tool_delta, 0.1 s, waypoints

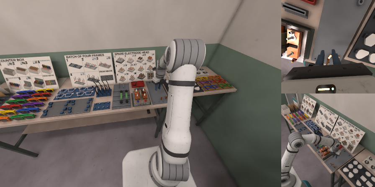R 149 538 611, 0 100 0, 85 0 52, 24. Base. Camera 616, 0 70 71, 100 0 0

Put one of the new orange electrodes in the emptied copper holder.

R422534502500499547500 B500500500
